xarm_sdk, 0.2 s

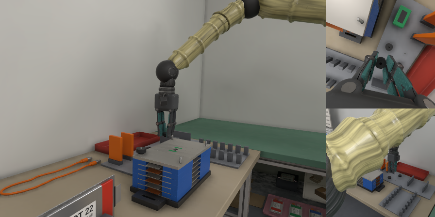R 810 -205 933, -1 0 -100, 98 -19 -1, 24. Base. Camera 596 612 1130, 27 -96 -13, -96 -27 3
arm.set_servo_cartesian([809.8, -205.1, 933.0, -179.3, 0.4, 79.3])
arm.set_gripper_position(182)
base.move(0.0, 0.0, 0.0)

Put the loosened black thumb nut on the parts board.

arm.set_servo_cartesian([819.1, -212.2, 899.5, -180.0, 0.4, 75.3])
arm.set_gripper_position(147)
